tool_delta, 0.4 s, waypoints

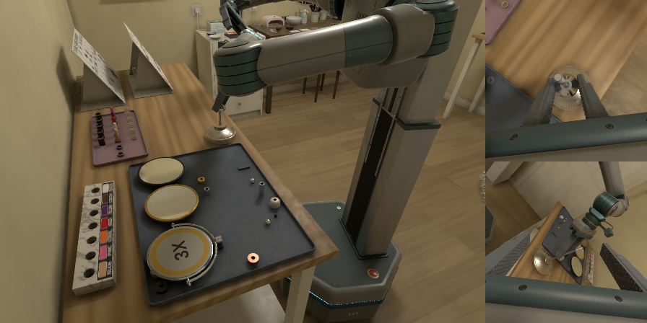R -10 307 1260, 20 33 -92, -57 -72 -39, 128. L -83 482 1024, -41 89 19, 43 0 90, 40. Base. Camera 614, 0 58 81, 100 0 0

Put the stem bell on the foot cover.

R500500500 L474501549500500500490
